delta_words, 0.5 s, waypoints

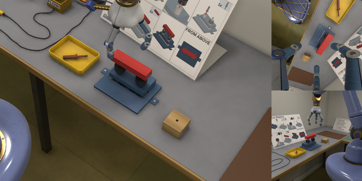R 35 871 866, 1 100 1, 60 -1 80, 91, tips 0 -55 147, 45 26 147, -46 26 147. Base. Camera 1104, 6 78 63, 100 -8 0

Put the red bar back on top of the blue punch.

R down 1 tipaway 0 open 20t500491500i509505500m490505500 B500500500
